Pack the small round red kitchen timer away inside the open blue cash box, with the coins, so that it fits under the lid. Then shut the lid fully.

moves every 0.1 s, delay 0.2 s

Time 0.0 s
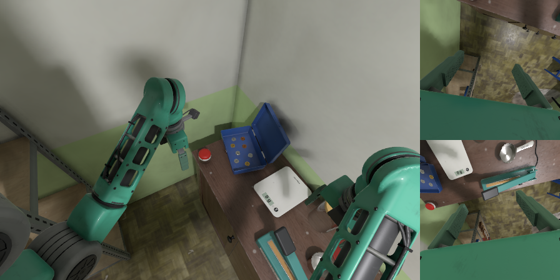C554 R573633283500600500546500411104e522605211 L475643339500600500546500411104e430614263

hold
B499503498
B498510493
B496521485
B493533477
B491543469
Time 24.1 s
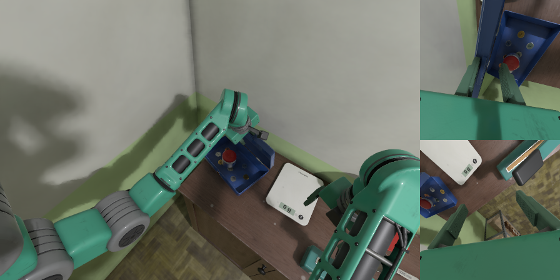C555 R571635282500600500546500411104e520605210 L535652360534591525428542445040e449621281

L490512492
L491513492
L492513493499500501500
L494514494
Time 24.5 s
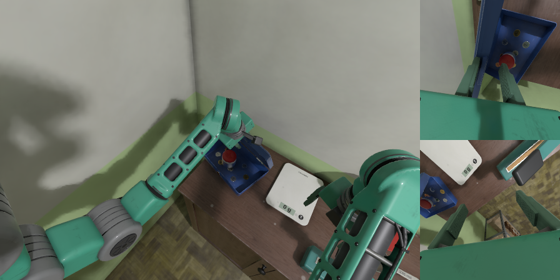C555 R571635282500600500546500411104e520605209 L531654357535590526428544446039e444623277

L495514495499500501500
L496514496
L497514496499500501500
hold
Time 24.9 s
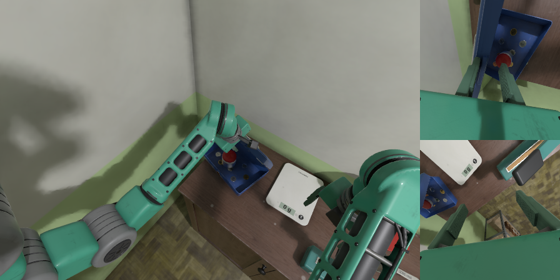C555 R571635282500600500546500411104e520605209 L528656355536589527429545446039e441625274

hold
hold
L501510500500500499491
L501509500502500497500
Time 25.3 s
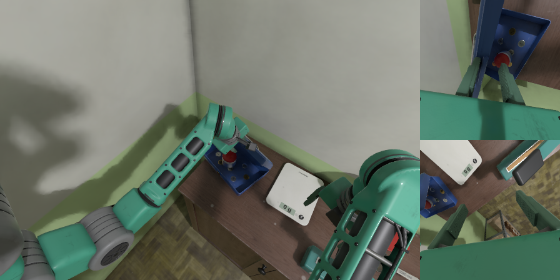C555 R571635282500600500546500411104e520605209 L527656354536589527429545446039e440625273

L501509500504500495500
L501507500504500494500
L502504501505500493500
L502503501505500493500
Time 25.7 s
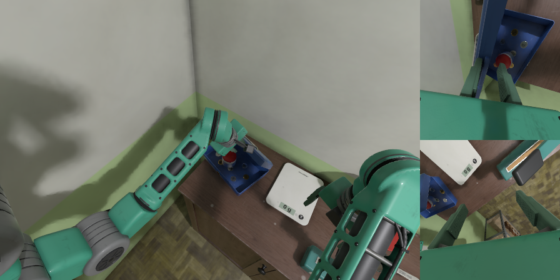C555 R571635282500600500546500411104e520605210 L527657354541586531431551448028e438626270

L502501502505500493500
L502500501504500494500
L501499501503500496500
L501497500502500497500
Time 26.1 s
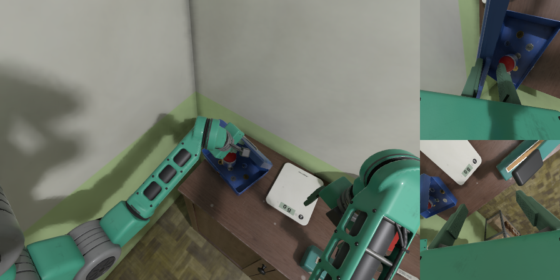C555 R571635281500600500546500411104e520605210 L527657354549579536437561452029e433628266

hold
L500497500
hold
hold
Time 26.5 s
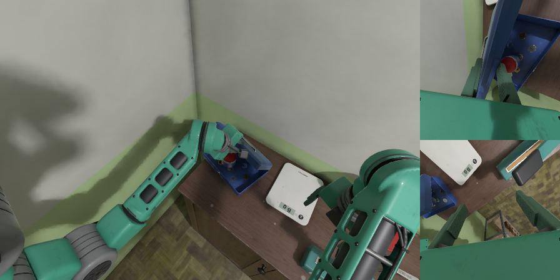C555 R571635282500600500546500411104e520605210 L528657354551577538439564453030e431629264

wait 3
L501499501500500500540
L502499501
L502499501500500501500
hold
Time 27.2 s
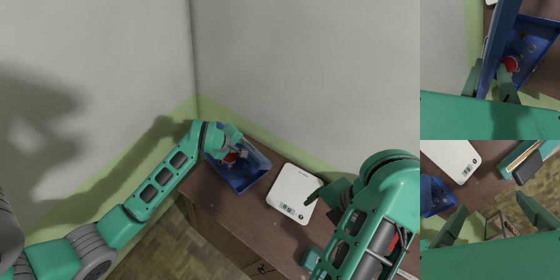C555 R571635281500600500546500411104e520605210 L528656354551577538439564453030e431629264

L501500500499500501500
L500501500499500501500
L499502499499500501500
L498504498499500501500
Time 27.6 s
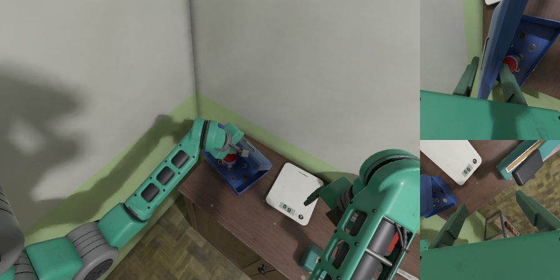C555 R571635281500600500546500411104e520605210 L528656354550578537438563453048e432629265

L496507497499500502500
L495508497
L495509496499500502500
L494510495
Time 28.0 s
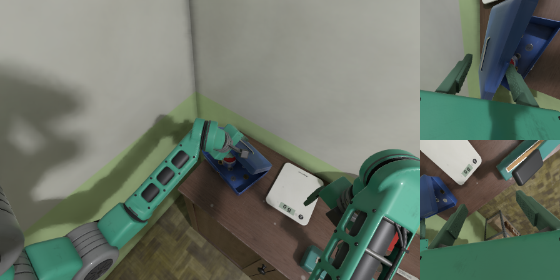C555 R571635281500600500546500411104e520605210 L527658354549580536437561452070e432629265

L494511495498500502500
L494512495
L494511496499500502500
L494511496499500502500
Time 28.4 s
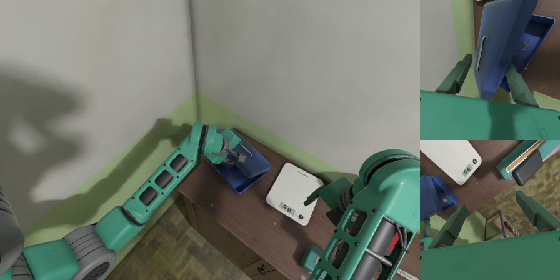C555 R571635281500600500546500411104e520605210 L524662352547581535435558451070e430629263

L494511497499500502500
L495512497498500502500
L495512497
L496512497498500502500
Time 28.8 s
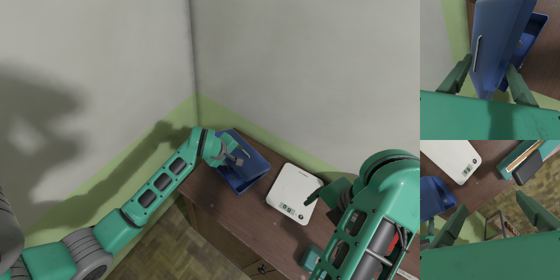C555 R571635281500600500546500411104e520605210 L522667350545583534434556450070e429629262

L497512497
L498512497499500502500
L498511497499500502500
L498511498
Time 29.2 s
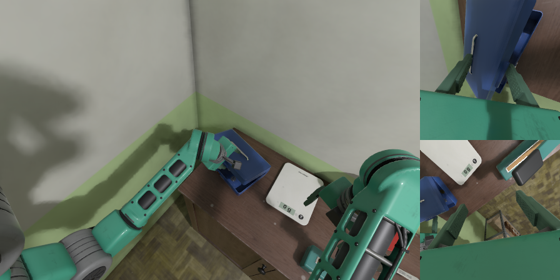C555 R571635282500600500546500411104e520605210 L520671349543585532433553449070e428629261

L498510498499500501500
L498511499499500501500
L499509499499500501500
L499509500499500501500
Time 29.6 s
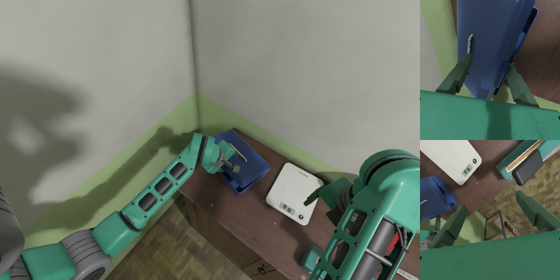C555 R571635281500600500546500411104e520605210 L519676348541586531431551448070e428630261

L499507500499500501500
L499507500
L499505500
L499504500500500501500
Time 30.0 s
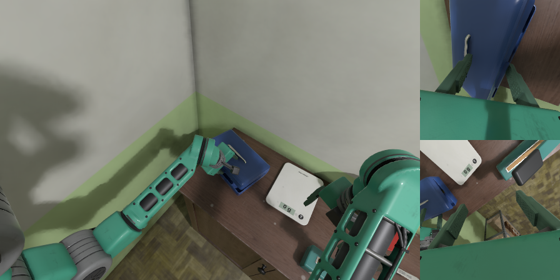C555 R571635281500600500546500411104e520605210 L519679347539587529431549447070e428630261

hold
hold
hold
L500500500
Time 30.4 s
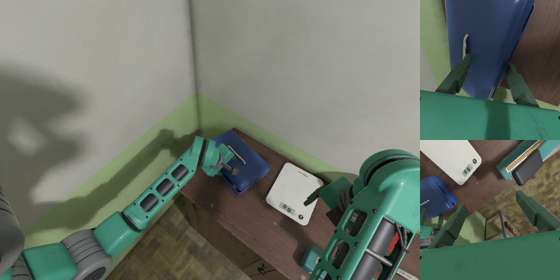C555 R571635281500600500546500411104e520605210 L518681347538588529430548447070e428630261

L500502500
L499504499
L499505499
L499504499
L499504499
L499503499
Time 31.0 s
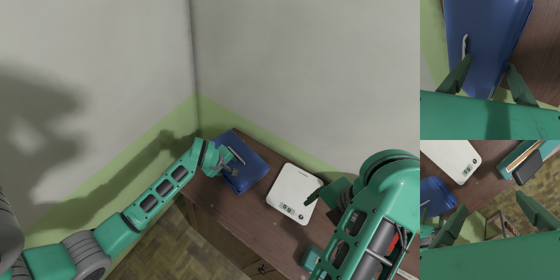C555 R571635281500600500546500411104e520605210 L518682347539588529430548447070e428630261

L499503499
L500503500
L500503500
L500502500
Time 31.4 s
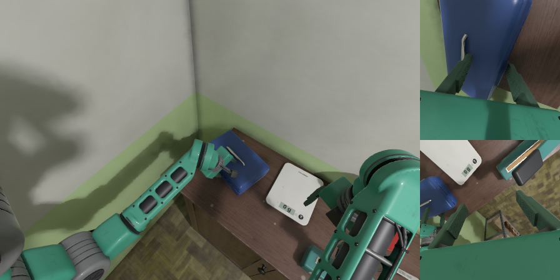C555 R571635281500600500546500411104e520605210 L517684346539588529430548447070e427631260

L499501500
L499501500
L498502499
hold
L498502498
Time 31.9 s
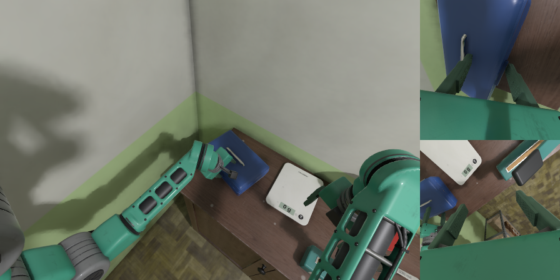C555 R572635282500600500546500411104e520605210 L517685346539588529430548447070e427631260

L498502499
L499502499
L499503499
L500502500
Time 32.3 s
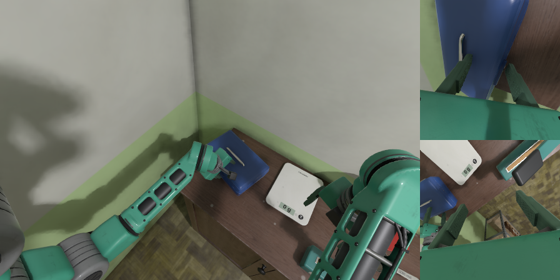C555 R571635282500600500546500411104e520605210 L516686346539588529430548447070e426631259

L500503500
hold
L500503500
L500503500
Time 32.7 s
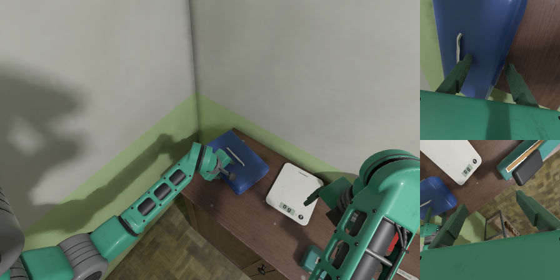C555 R571635282500600500546500411104e520605210 L516687346539588529430548447070e426631259

hold
L500504500
L500505500
hold
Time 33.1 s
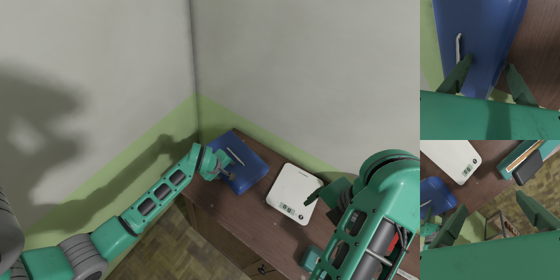C555 R571635282500600500546500411104e520605210 L516687346539587529430549447070e426631259

L500500500
hold
hold
L500500500500500500500
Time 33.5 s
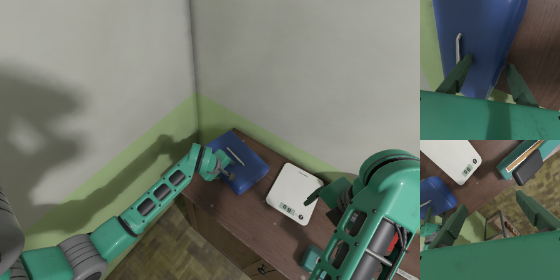C555 R571635282500600500546500411104e520605209 L516687346539587529430549447070e426631259

hold
hold
Re501504501 L496494497499500500534e498505498
L492488495
L488481493
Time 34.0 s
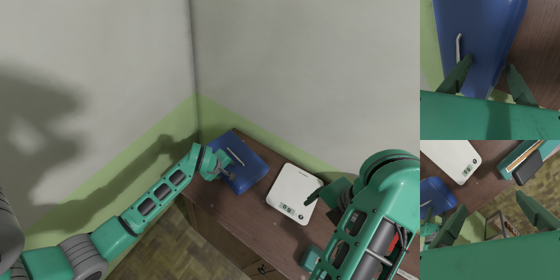C555 R571635282500600500546500411104e520605210 L516687346539587529430549447070e426631259

L487477492
L487474491
L486473489
L486474488500500501500
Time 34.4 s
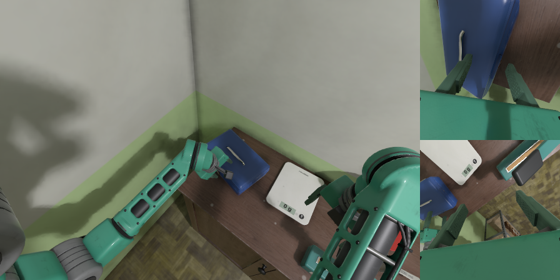C555 R572633282500600500546500411104e520605210 L513679343539587529430549447074e424630256

L487474489
L487475490
L487476491
L488480491
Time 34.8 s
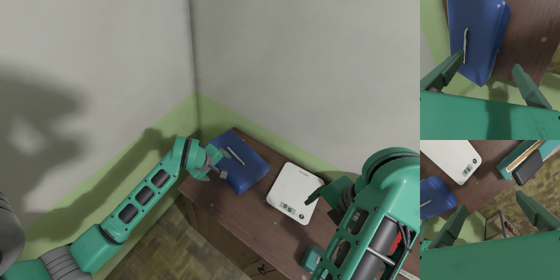C555 R571633282500600500546500411104e520605210 L507669339539588529430548447104e420628252

L491484492
L495491495
hold
hold
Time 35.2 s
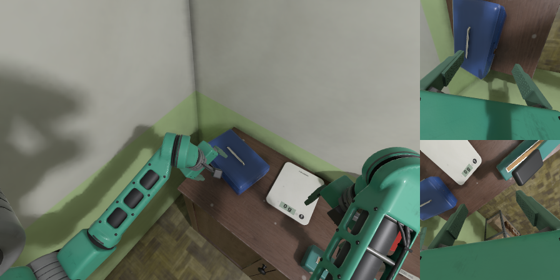C555 R571633282500600500546500411104e520605210 L503661336539588529430548447104e417626248

hold
hold
hold
hold
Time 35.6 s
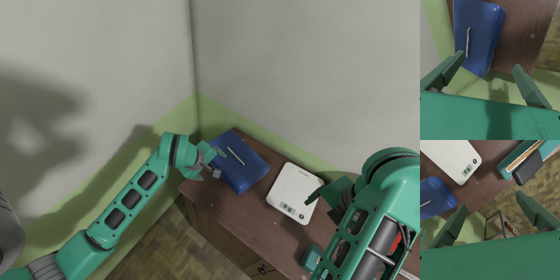C555 R571633282500600500546500411104e520605210 L502660335538588529430548447104e417626248

hold
hold
hold
hold
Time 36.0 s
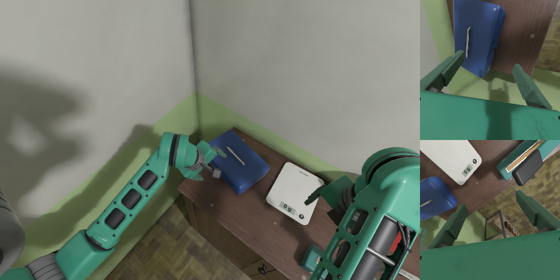C555 R571633282500600500546500411104e520605210 L502660335538588529430548447104e417626248

done
